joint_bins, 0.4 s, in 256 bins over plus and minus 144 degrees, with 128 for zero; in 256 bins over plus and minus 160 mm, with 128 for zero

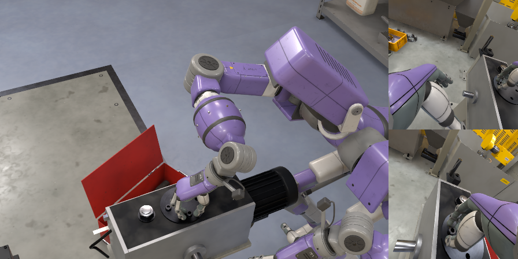R joints 153 18 -96 105 69 -97 108, 610 -4 641, 0 1 -100, 92 -39 0, 17, tips 15 31 124, 25 64 126, 5 62 124, -10 44 56. L joints 59 72 11 144 81 -75 96, 488 177 676, 7 -74 -67, -91 -33 27, 96, tips 15 12 123, 21 -106 124, 4 -106 125, -13 -107 122. Torso joints 4. Camera 959 648 1690, -33 -62 -71, -90 43 4

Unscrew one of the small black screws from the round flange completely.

129 116 125 108 143 115 156 47 128 128 128 127 127 128 128 128 128 128 128 128 128 128 128 128 128 128 128 255 128 128 128 128 128 128 128 128 128 128 128 128 129
